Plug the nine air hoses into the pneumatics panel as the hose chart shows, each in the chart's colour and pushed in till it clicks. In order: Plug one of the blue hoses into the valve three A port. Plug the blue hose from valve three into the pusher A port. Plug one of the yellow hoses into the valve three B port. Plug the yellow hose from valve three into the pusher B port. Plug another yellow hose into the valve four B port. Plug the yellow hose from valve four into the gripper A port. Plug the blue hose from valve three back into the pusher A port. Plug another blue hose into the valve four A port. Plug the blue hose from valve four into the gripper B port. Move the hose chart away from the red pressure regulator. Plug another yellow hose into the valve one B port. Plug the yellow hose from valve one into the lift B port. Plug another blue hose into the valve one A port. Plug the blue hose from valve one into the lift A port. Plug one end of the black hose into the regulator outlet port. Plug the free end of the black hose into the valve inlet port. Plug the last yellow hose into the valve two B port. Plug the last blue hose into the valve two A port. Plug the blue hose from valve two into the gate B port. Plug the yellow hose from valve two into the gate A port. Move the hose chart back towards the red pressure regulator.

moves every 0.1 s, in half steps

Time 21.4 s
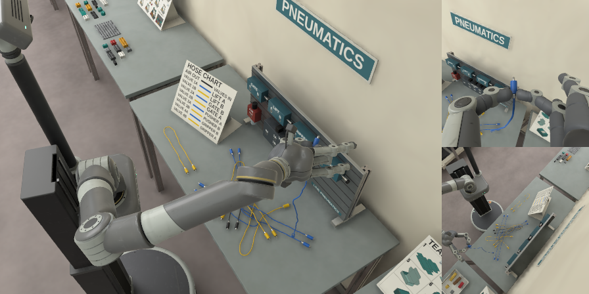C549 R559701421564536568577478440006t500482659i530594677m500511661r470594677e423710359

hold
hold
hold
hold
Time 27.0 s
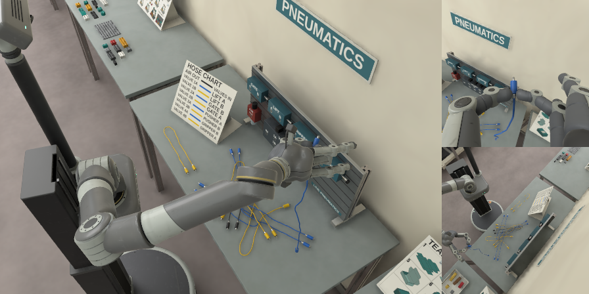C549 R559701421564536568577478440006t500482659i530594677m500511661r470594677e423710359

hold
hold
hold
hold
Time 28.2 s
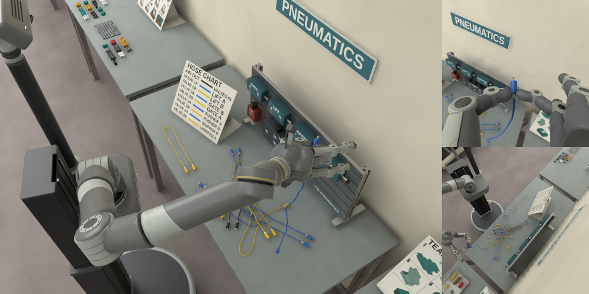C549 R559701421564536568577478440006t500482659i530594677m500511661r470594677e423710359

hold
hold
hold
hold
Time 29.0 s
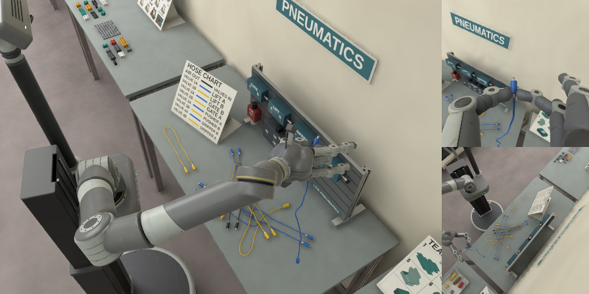C549 R559701421564536568577478440006t500482659i530594677m500511661r470594677e423710359

hold
hold
hold
hold
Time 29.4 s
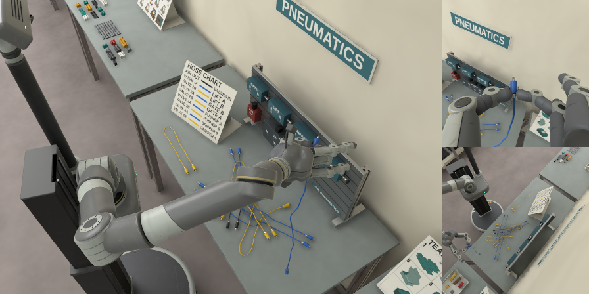C549 R559701421564536568577478440006t500482659i530594677m500511661r470594677e423710359

hold
hold
hold
hold
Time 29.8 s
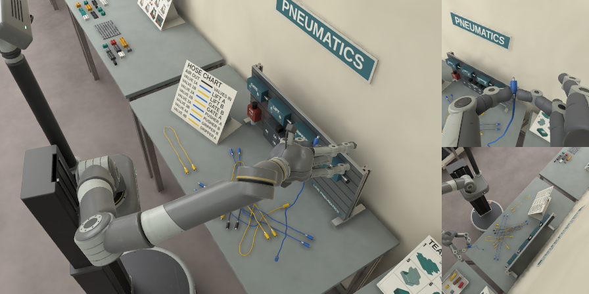C549 R559701421564536568577478440006t500482659i530594677m500511661r470594677e423710359

hold
hold
hold
hold
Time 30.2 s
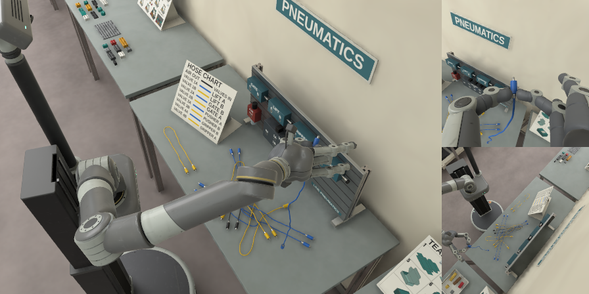C549 R559701421564536568577478440006t500482659i530594677m500511661r470594677e423710359

hold
hold
hold
hold
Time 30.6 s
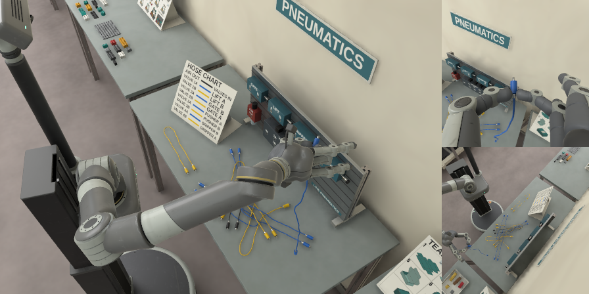C549 R559701421564536568577478440006t500482659i530594677m500511661r470594677e423710359

hold
hold
hold
hold
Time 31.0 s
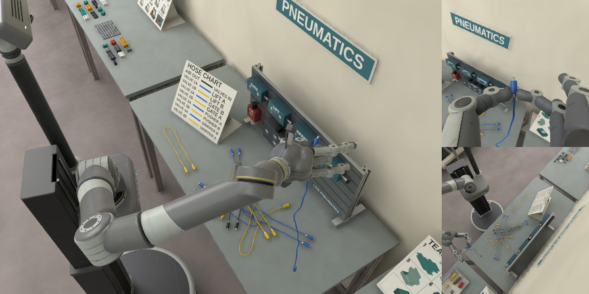C549 R559701421564536568577478440006t500482659i530594677m500511661r470594677e423710359

hold
hold
R496512499498504500500
R490526500498510500500
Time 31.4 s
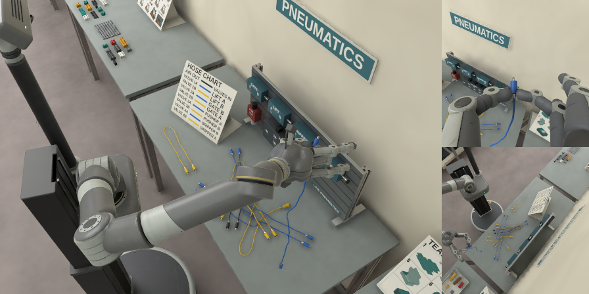C549 R559702421565536567576478439006t500482659i530594677m500511661r470594677e422710359

R476546504497514503500
R463560509493516504500
R452560522491508504500m500482489
R442550532489494505500t500515490i500501500m500479486
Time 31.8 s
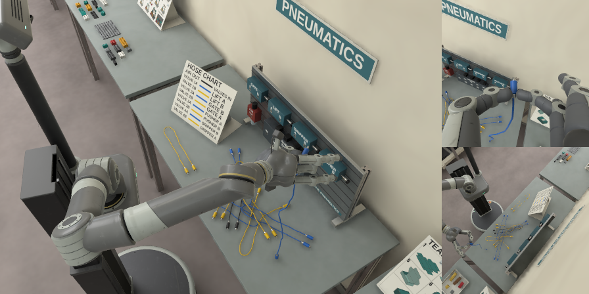C549 R551714423570541559570476433006t500482659i530594677m500511661r470594677e409706358

R439544539489486505500t500517489m500476484
R438542543489484505500t500519487m500473481
R441546553490484502500t500520486m500470478e480508492
R445550564490486500500t500522484m500468475e485506495
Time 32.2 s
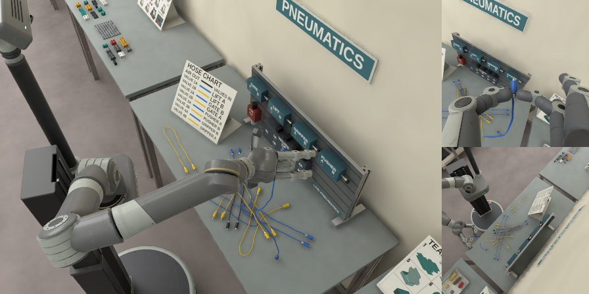C549 R537724433563547562577472443006t500482659i530595676m500511661r470594677e403707356

R455558570492492500500t500521485i500499500m500470477
R463566577494498499500t500518487i500497501m500474482r500497501
R468574584495504497500t500515489i500495502m500479486r500495502
R474578588495508495500t500513491i500495502m500483489
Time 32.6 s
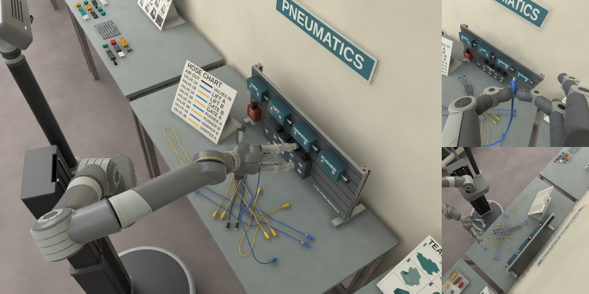C549 R529739450562549561578468446005t500482659i530593677m500511661r470592678e400701360

R483574582497508495500t500515490i500498500m500480487r500499500
R490570572497506497500t500517488i500501499m500476484r500502499
R497568564497506497500t500520486i500504498m500472480r500503498
R500566562499508496500t500521484m500470476r500503499
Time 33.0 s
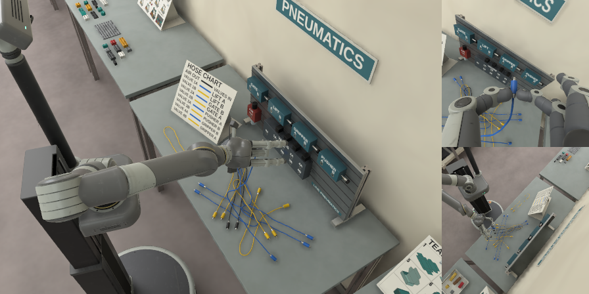C549 R526755467567549556574465443005t500482659i530591677m500511661r470592677e405684376

R502566561499508496500t500522483m500468475r500502499
R507560554499508496500e560450599
R511552545499508496500i500501500e561472576
R511550538498508499500e560488562
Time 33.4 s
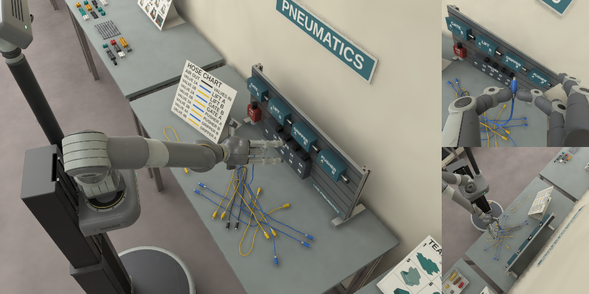C549 R528769479571547552570463439005t500482659i530594676m500511661r470594677e418673396

R509548539498510499500e562500551
R510548541498512500500e564504546
R514548540499514502500e566510546
R516548539499516504500e569518539
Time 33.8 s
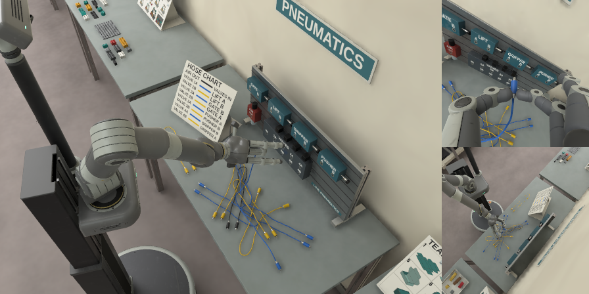C549 R530780487575548546565463434005t500482659i530594677m500511661r470594677e433675406

R516548539499518504500e571528532
R516554543499522506500e586542533
R520564549500528510500e599560534
R522576550498528511500e607578536
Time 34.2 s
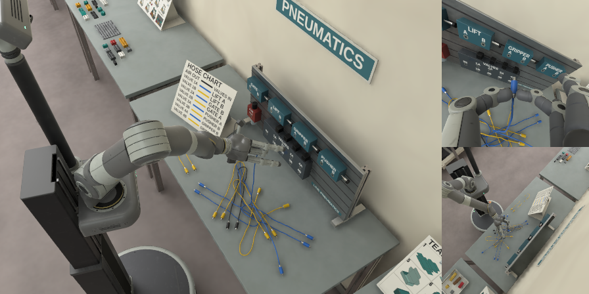C549 R534792496579551534555466423005t500482659i530594677m500511661r470594676e452685412

R517596547497520505500e609594542
R513612544494510501500e603604552
R512618540489506498500e592608556
R516618533485508499500
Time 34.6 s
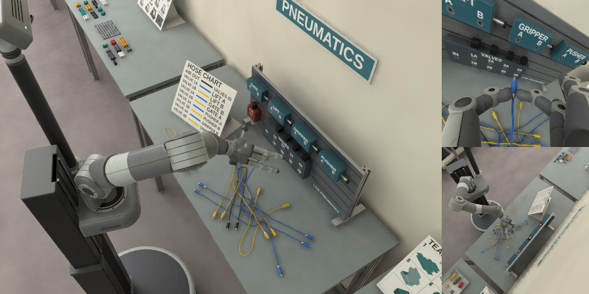C549 R537815505581554523547463420005t500482659i530594677m500511661r470594676e474707422

R525618529481516507500
R538610528476524512500e544580607
R551590531476526512500e531576604
R559564533482524510500e519566588
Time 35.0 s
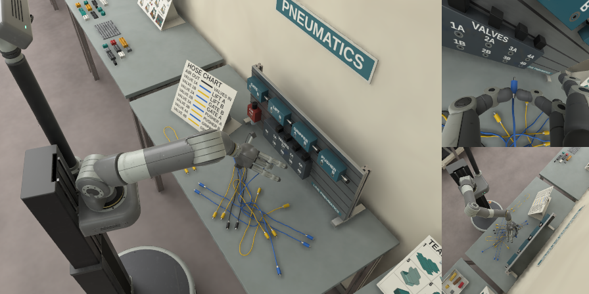C549 R546839511579561502538453420005t500482659i530594677m500511661r470594676e484725443

R562532535489514507500e510548559
R557510534
R545500526
R529500518
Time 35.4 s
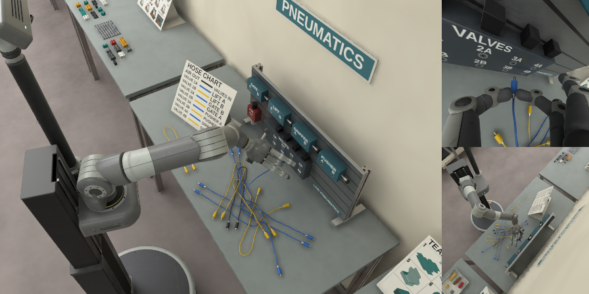C549 R558844518577563493534450420005t500482659i530594677m500511661r470594676e486733452

R514500509m500469476
R505500505t500519486i500498501m500473481r500498501
R502498501t500516488i500494502m500478485r500493503
Rt500513491m500483490
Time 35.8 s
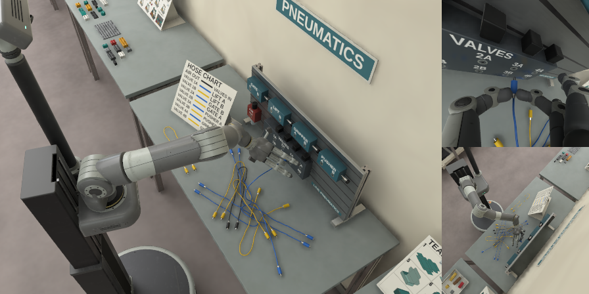C549 R560844519577563494534450420005t500482659i530592677m500511661r470592677e486734453

Rt500512492i500498501m500485491r500498501
Ri500502499r500503499
hold
Ri500503499r500504498
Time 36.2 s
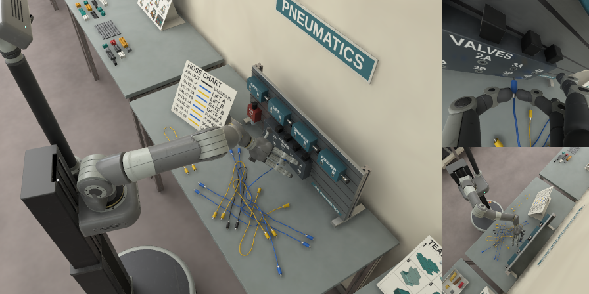C549 R560844519577563494534450420005t500482659i530591678m500511661r470591678e486734453

R505500503
R512500507500498502500
R517500510
R516498508i500501499m500484490r500501500
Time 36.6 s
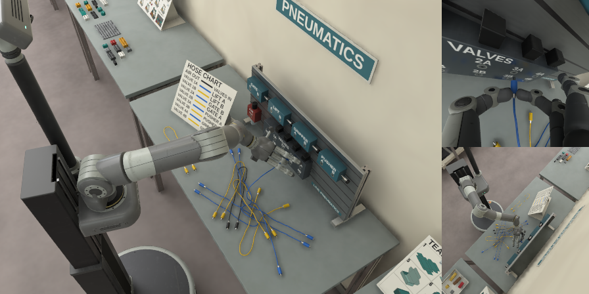C549 R562844520577564494535451421006t500482659i530593677m500511661r470593677e486734454

R514498507500498500500
R512500505
R509500504503496495500
R506500501507490486500t500512492m500482489e505510478
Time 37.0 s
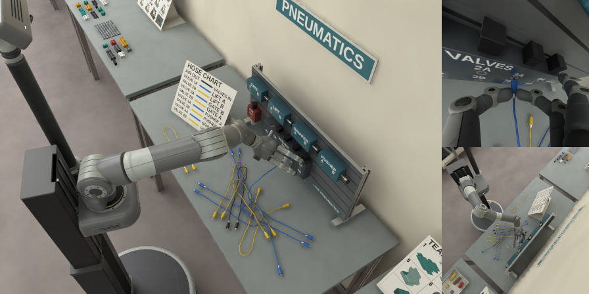C549 R564844522578563496536451421006t500483659i530594676m500511661r470594677e486735454

R504500499509482477500t500514490m500479486
R503500497512480472500t500516489m500476484
R503498497514478472500t500518487m500473480
R503500497515478470500t500520486m500470478
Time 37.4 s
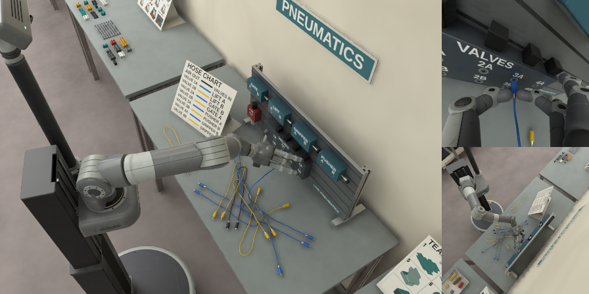C549 R565843521587547512538450422006t500483658i530594676m500512661r470594677e488739447

R504500499515478470500t500522484m500468474
R506500501516478472500
R509498502513480476500
R511498504508486484500
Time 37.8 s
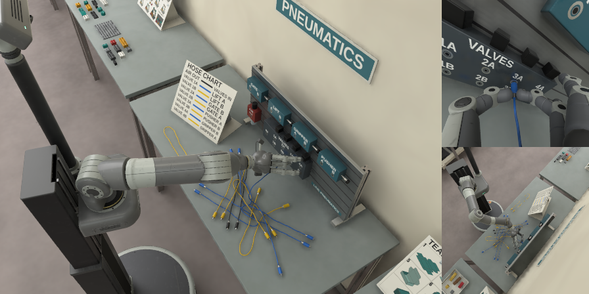C549 R565843522591528530540450423006t500483658i530594676m500512661r470594677e489748439

R514498505506492490500
R516496508
R519496510
R519496512501500498500
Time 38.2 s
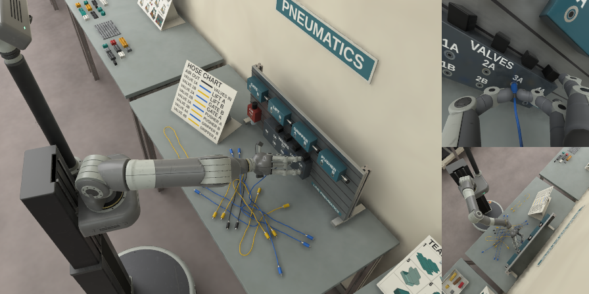C549 R566843522591523534541450424006t500483658i530594676m500512661r470594677e489750438

R519498510t500521486m500467474
hold
hold
hold
R511496504t500511494m500481489
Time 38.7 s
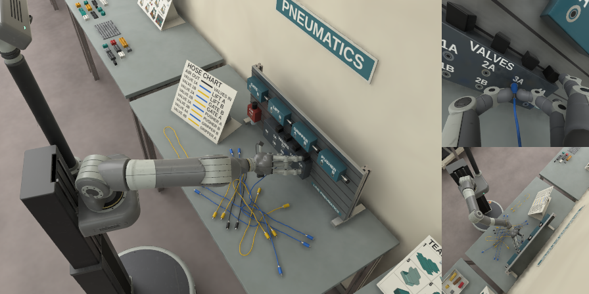C549 R566843522591523534541451423006t500483658i530594676m500512661r470594677e489751439

R509496502t500500499m500499500
R504496499t500498500m500501500
R495496497t500497500m500503500
R480488494t500496500m500505500
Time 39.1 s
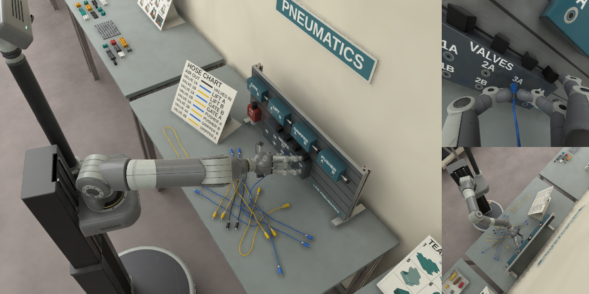C549 R566843522591523534541450423009t500481658i530594676m500513661r470594677e489750438

R463478490t500493500i500509496m500510500r500509496
R444474482497504505500t500488501i500516491m500514500r500517491
R433472471494508510500t500491500i500517491r500519489
R438472447494516520500i500516490r500516490
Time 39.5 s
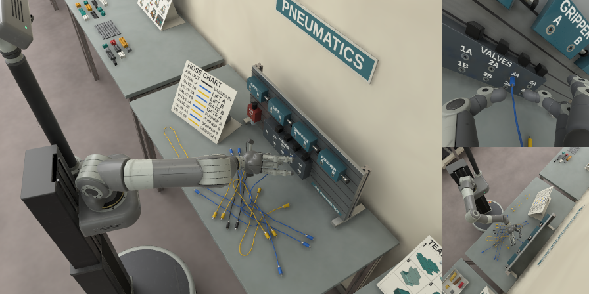C549 R553837517591529529540451423032t500471658i530610668m500526661r470611668e488744433

R454474420495526532500t500498500i500513491r500513490
R500482405499532539500i500512491m500501499r500511491e476420452
R542490400504538542500i500509493e473426457
R551496395508544541500r500505496e475436471
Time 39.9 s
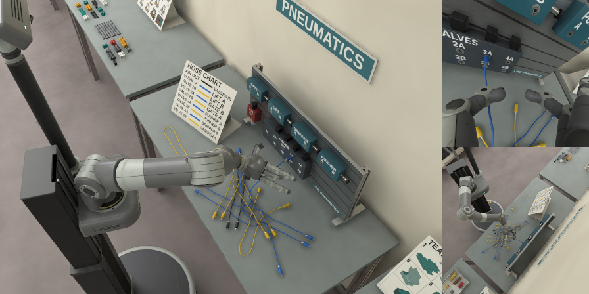C549 R555834495584554507532463413034t500470658i530624658m500528660r470623658e484728423

R536502391509550537500e479450480
R511512390508556527500r500501499e489474488
R491522393508562517500e498494499
R474528399504564509500
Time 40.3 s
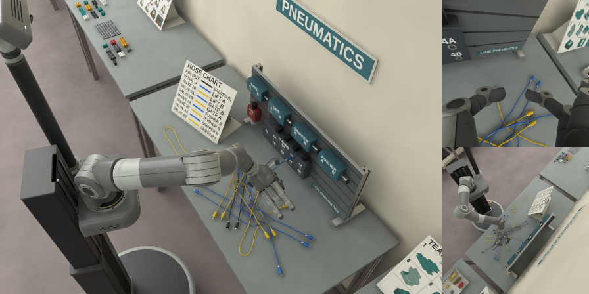C549 R556838470570568479497474404035t500470658i530625657m500528660r470622659e481721419

R463532406501562506500r500503498
R460532409500564502500
R460534411500564500500r500502498e511520522
R466536416500562500500r500501499e512526518
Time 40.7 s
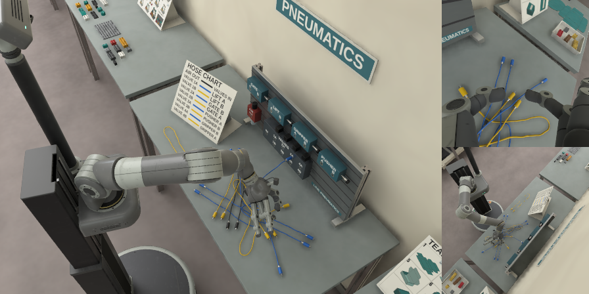C549 R546845450552570451454476415035t500470658i530625657m500528660r470625657e482723423

R473538414500562498500e512528518
R484536417499562496500e513536513
R493538419501562496500t500504499m500496500e514544507
R506540422501562494500t500505499m500495500e514548505
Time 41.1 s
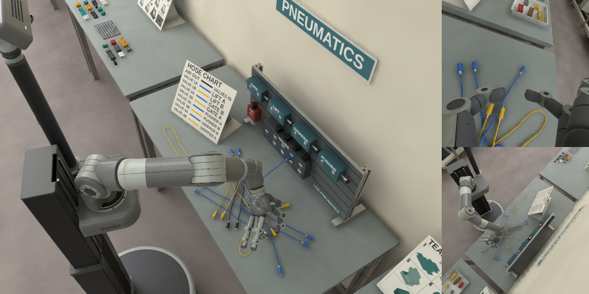C549 R543854431527570434419479445032t500471658i530625657m500526660r470625657e485730425

R519538426500560492500e515560505
R525534432500556492500t500499500m500499500
R525532443500548492500t500504498i500498501m500492497r500497503
R519522460501532494500t500501500i500500499m500499500r500500501
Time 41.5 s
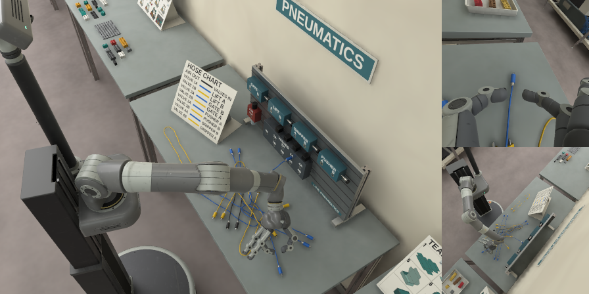C549 R548861417502569428403484482023t500474657i530623658m500521659r470624658e488744426

R509512477499518496500t500504498i500499500m500492497r500498502
R504504489500508498500t500511495i500495505m500484492r500496503
R503500495500502498500t500501501i500502499m500502502r500501499
Rr500503497
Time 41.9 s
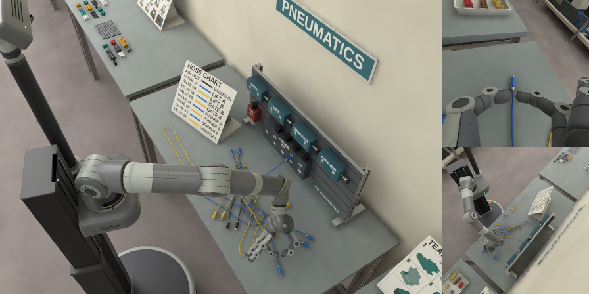C549 R549862415499569428402486488010t500480656i530623659m500514657r470620662e488747427

R500500500500500500500t500495503r500505496
Ri500501499m500505502r500505496
Rm500502500
hold
hold
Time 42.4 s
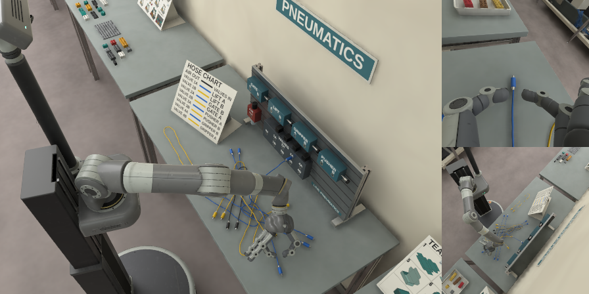C549 R549862415499569428402486488022t500476658i530624657m500522660r470623658e488747427

R501514485
R501528471500498500500
R500542467
R501546469500498498500e500538484
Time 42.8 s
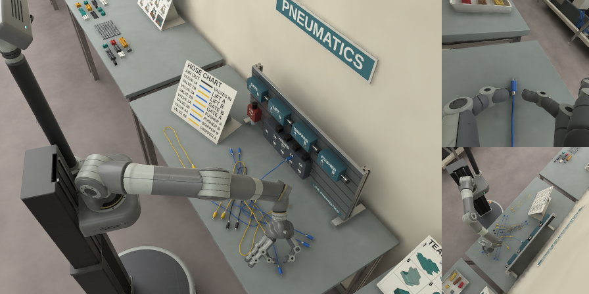C549 R549868410499569428402486487023t500476658i530624657m500522660r470623658e488751425

R500540482
R501528494
R500514500
R499506502
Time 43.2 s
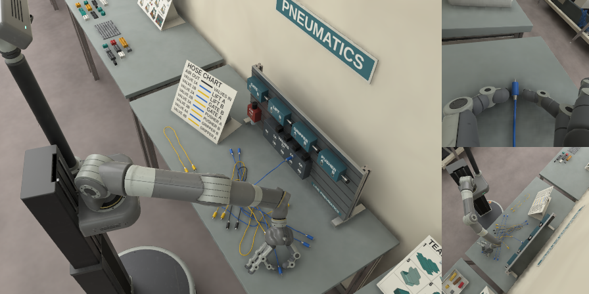C549 R549874407501569427402487487022t500476657i530624657m500522660r470623658e488756424

Rt500499501
Rt500504501m500496500
Rm500495500
Rt500504501m500495500
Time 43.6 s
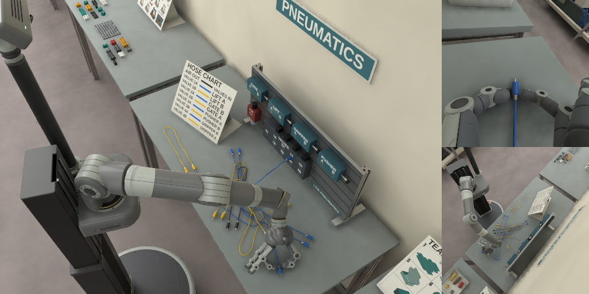C549 R549874408501569427402487486017t500479657i530624657m500519660r470623658e488756424

Rt500503501m500495500
Rt500503501m500495500
Rm500495500
Rt500503500m500495500
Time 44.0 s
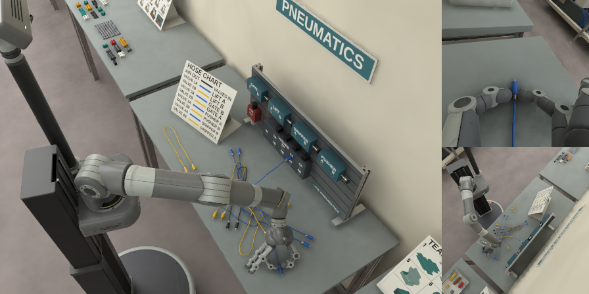C549 R549874408501569427402487486009t500482658i530624657m500514660r470623658e488756424

Rt500504500m500501500
Rt500502499i500499500m500495497r500501499
Ri500498502r500499500
Ri500496503m500493497r500499501
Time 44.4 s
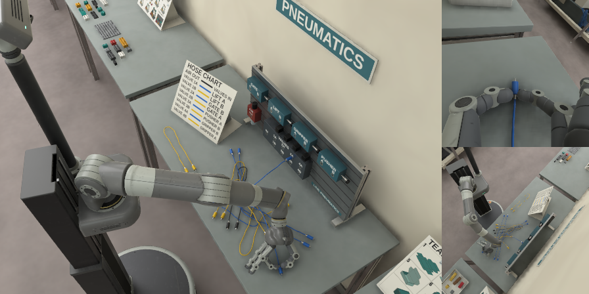C549 R549874408501569427402487486007t500483657i530623658m500513660r470623659e488756424

R498496500t500502499i500495504m500493497r500498501
R498484500m500493497r500499501
R500462498t500505498i500496503m500492497r500498501
R500448498i500496503m500492496r500495504
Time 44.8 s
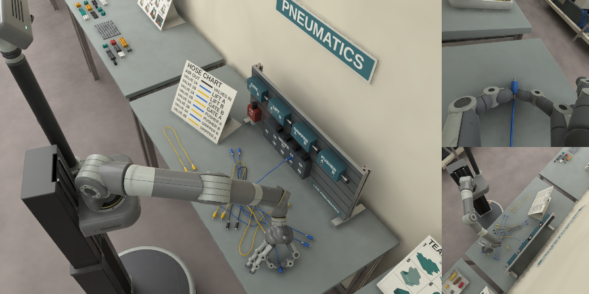C549 R549870408501569427402486486006t500482658i530618662m500512660r470621660e488752423

R500452500t500506497i500494504m500491495r500495504
R500464500t500507497i500494505m500490495r500492506
R500482500t500507496i500494505m500489494r500493505
R500494500t500508496i500493505m500488494r500494504
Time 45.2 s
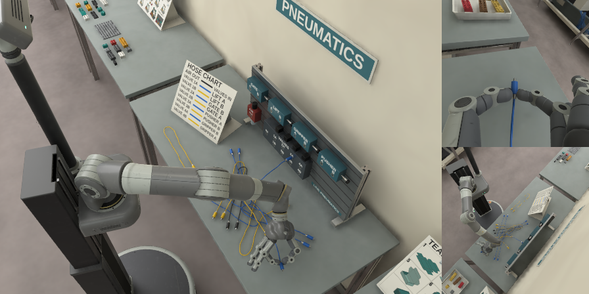C549 R549862408501569427402487486006t500483658i530612667m500512660r470613667e487746422

Ri500495503m500487493r500494504
Rt500509495i500497502m500486492r500494503
R499498502i500496502r500494504
R500492508496494501500t500510494i500495503m500485491r500494503
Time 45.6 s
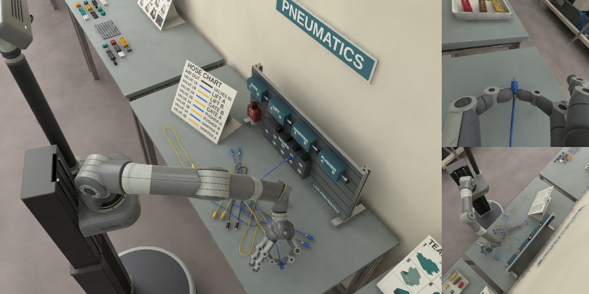C549 R549862408501569427402486486006t500483658i530607670m500512661r470606671e487746422

R502482518490484502500m500484491r500494503e499486513
R502464534482472502500t500511494i500495503m500483490e501474529
R501446549473460500500i500495502r500494503e500462543
R502434559467450498500t500512493m500482489
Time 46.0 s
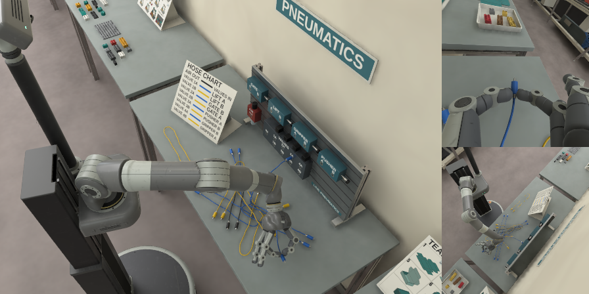C549 R550854415516559421407482468006t500483658i530601674m500512661r470600674e487740428

R503430563466444496500r500497501
R509430566468440493500m500481488r500501500e488444546
R513436563471438492500t500513492i500502499m500480487r500503498e488454528
R516442560478436493500i500503499m500479487r500505498e486454511
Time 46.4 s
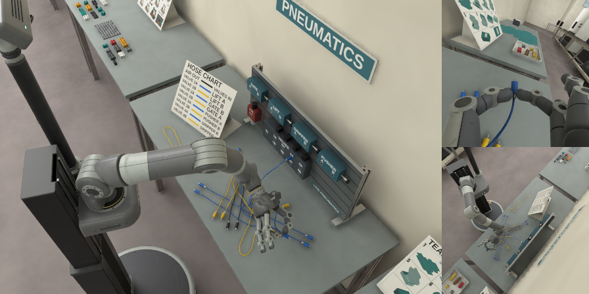C549 R552840427550541423425475439006t500483658i530598674m500512661r470598675e485728437

R523446560482434494500i500504498m500479486r500505498e483450498
R526450559486434495500t500514491i500504498m500478485r500504498e481454482
R528454557489436498500r500502498e480454468
R530456557493438504500t500515491m500477485r500501499
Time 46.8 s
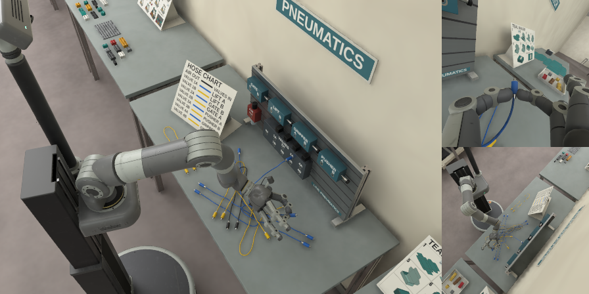C549 R559827443585530457467467411006t500483658i530603672m500512661r470603672e481717434

R531454561492440508500
R525452564489444515500t500516490m500476484
R522452567487452524500i500499500m500475483r500499501
R520452567485462530500
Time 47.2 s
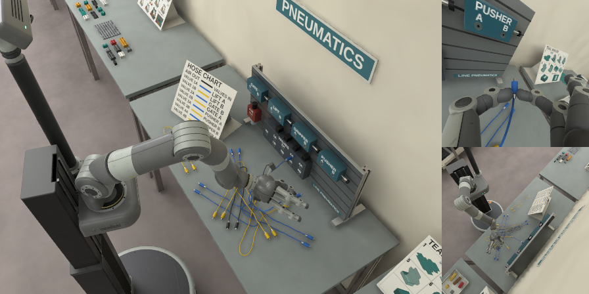C549 R564817458592538491509458409006t500483658i530603672m500512661r470604672e472702431

R518454568482470535500t500517489i500499501m500474482r500498501
R527458570479476534500i500499501m500473481r500498501
R537464569482482527500
R551476560489490515500t500518488i500498501m500472480r500498501
